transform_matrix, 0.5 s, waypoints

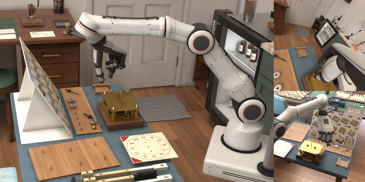R 649 68 148, -2 0 -100, -30 -95 1, 19, tips 22 38 177, 22 95 178, 9 61 105, -14 57 94, -30 56 84. Base. Camera 70 1614 913, 25 -86 -45, -95 -31 7
matrix: 0.954 -0.300 -0.022 0.649 -0.300 -0.954 -0.005 0.068 -0.019 0.011 -1.000 0.148; gripper: 0.019; thumb: 0.022 0.038 0.177; index: 0.022 0.095 0.178; middle: 0.009 0.061 0.105; ring: -0.014 0.057 0.094; little: -0.030 0.056 0.084
base: 0.000 0.000 0.000

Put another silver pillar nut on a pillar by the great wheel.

matrix: 0.955 0.295 0.002 0.722 0.295 -0.955 -0.016 0.085 -0.003 0.016 -1.000 0.135; thumb: 0.021 0.038 0.177; index: 0.021 0.095 0.178; middle: 0.008 0.062 0.105
